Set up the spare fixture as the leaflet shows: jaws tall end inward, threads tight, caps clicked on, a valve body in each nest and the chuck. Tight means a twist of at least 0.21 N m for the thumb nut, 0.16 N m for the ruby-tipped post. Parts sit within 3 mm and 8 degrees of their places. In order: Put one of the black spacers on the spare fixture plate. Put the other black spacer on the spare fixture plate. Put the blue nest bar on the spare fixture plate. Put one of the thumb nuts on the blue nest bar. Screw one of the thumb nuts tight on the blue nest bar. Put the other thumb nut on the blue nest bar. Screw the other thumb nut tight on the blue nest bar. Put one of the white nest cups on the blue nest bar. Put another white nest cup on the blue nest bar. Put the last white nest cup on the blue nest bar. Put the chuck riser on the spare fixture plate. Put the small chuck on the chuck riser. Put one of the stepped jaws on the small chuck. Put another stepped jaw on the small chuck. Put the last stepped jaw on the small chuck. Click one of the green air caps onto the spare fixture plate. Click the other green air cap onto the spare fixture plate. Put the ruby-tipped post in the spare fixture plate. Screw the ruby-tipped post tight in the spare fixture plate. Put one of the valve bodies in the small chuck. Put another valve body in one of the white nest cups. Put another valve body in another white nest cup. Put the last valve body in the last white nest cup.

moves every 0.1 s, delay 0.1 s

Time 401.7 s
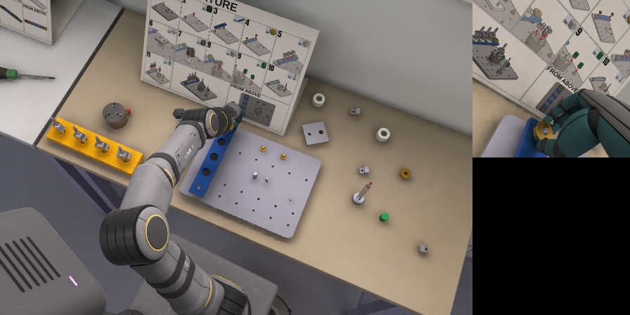C568 R498766382500600501565500576017t509524604i518555605m502552605e463683293

R500500500499501500500t500499500i500501500m500501500
Rt500498500i499501500m500501500
R500500500i499502499m500501499
Rt501498500i500502500m500502500
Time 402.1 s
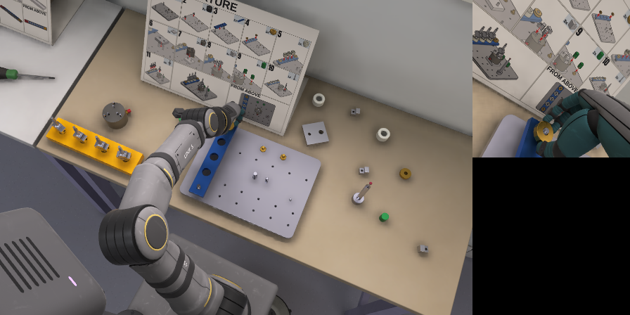C568 R498766382500600500566500576022t508521604i518558605m502555605e462683294

Rt503492500i500507500m500509500
Rt504489500i500513499m501514499
Rt503492501i500509500
Ri500503500m501505500
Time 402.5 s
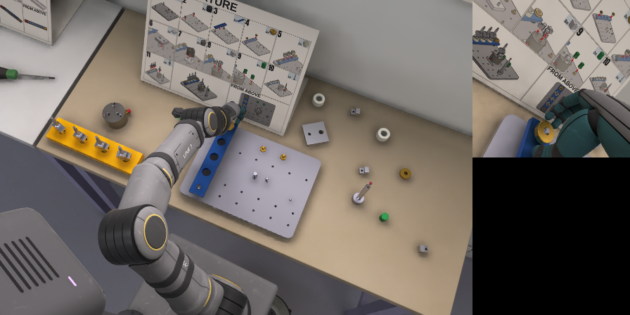C568 R498766382500600500566500575043t511512604i518569605m503567605e462683294

Rt501500500i500498500
Rm500499501
Rm500499500
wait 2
R501496500
R501491500
R501484500
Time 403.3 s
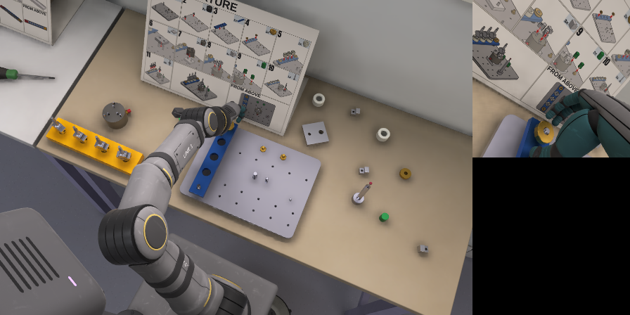C568 R498766382500600500566500575042t512512604i518567605m503567605e462683293

R501478500
R502471500
R505466499500499500500
R516464497500497500500
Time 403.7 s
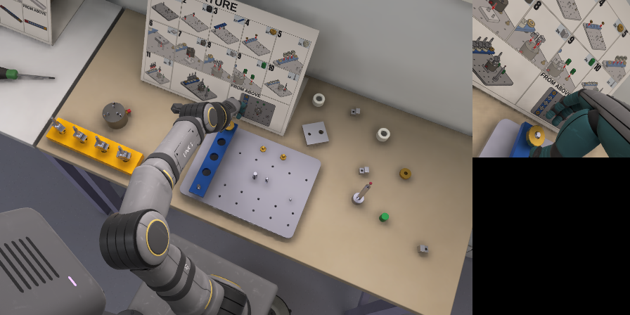C568 R498760382500600500566500575042t512512604i518567605m503567605e464681291

R529466495500495500500
R543473493500493500500
R552481491500492500500
R557487491500491500500
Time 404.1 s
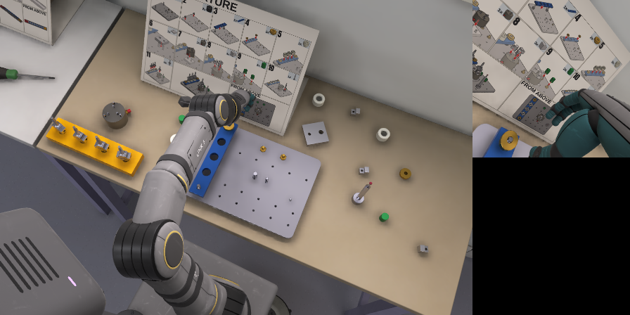C568 R505749381500600500562500578042t512512604i518567605m503567605e471677287

R558489491500491500500
R558488491500490500500
R558488491500490500500
R558487490500490500500
